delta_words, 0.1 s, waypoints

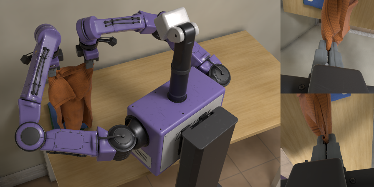R -171 1013 1184, -9 97 24, -35 -25 90, 7. L -307 1013 1132, -10 97 24, 35 26 -90, 7. Base. Camera 1466, 2 70 71, 100 -3 0

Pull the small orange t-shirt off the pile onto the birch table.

R right 0 tipaway 0 open 1 L right 0 tipnear 1 open 1 B500500500
